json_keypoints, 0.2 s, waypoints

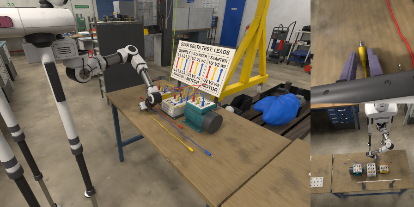R 592 -47 16, -1 74 -67, 100 1 0, 23. Base. Camera 96 -963 610, 49 74 -47, 83 -55 -1
{"arm": {"points": [593.0, -136.2, 96.0, 570.5, -47.4, 15.6, 613.8, -47.0, 15.5]}, "base": [0.0, 0.0, 0.000]}

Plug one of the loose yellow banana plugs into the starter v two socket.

{"arm": {"points": [592.3, -136.1, 95.4, 570.2, -46.8, 15.4, 613.5, -46.4, 15.5]}, "base": [0.1, 0.0, 0.000]}
